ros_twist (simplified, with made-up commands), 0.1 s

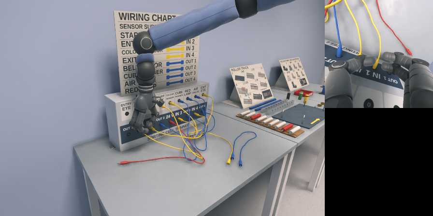R 817 -222 104, 5 0 -100, -4 100 0, 14, tips 0 -19 159, 15 18 160, -15 17 160. Base. Camera 294 329 493, 58 -74 -36, -79 -61 -1

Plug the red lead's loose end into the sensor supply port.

twist: {linear: {x: -0.034, y: 0.221, z: -0.034}, angular: {x: -0.05, y: 0.05, z: 1.04}}
gripper: {position: 0.031}
thumb: {thumb_x: 0.000, thumb_y: -0.022, thumb_z: -0.001}
index: {index_x: 0.000, index_y: 0.025, index_z: 0.000}
middle: {middle_x: 0.000, middle_y: 0.020, middle_z: 0.000}
cmd_vel: {linear: {x: 0.000, y: 0.000}, angular: {z: 0.00}}
